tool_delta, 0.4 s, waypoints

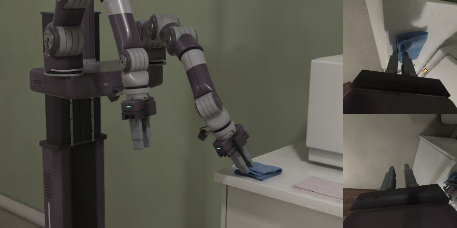R -75 389 1454, 10 99 -9, 46 3 89, 26. L 226 488 1586, 53 84 15, 63 -50 59, 16. Camera 1434, 0 21 98, 100 -1 0

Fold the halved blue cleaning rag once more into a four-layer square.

R500501500500500500500 L500498498500500501500
